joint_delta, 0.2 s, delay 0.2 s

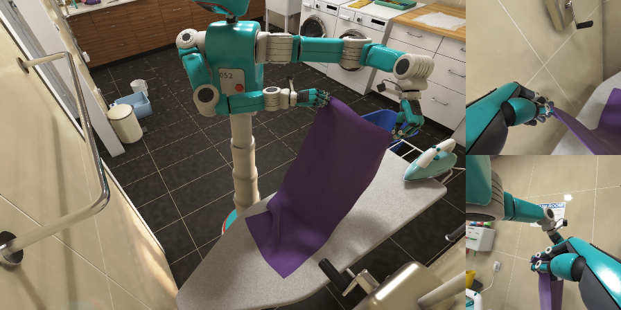R joints 60 -21 -97 87 141 19 -40, 126 315 1325, -39 84 -37, 53 54 66, 0, tips 9 27 83, 17 34 83, 3 31 85, -8 28 81, -17 30 72. L joints 112 99 -97 74 97 -64 9, 280 474 1326, 17 -29 -94, -87 -50 0, 0, tips 10 -30 82, 14 -36 84, 2 -29 83, -8 -29 81, -18 -30 72. Torso joints 669. Camera 816 242 1771, -65 -24 -72, -25 96 -9

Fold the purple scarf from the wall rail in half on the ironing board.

R545478511509575522468500t502515495i496491496m501494497r500501500l500500500 L515479537464488450490501t501487495i499509497m501503498r500499500l500500500
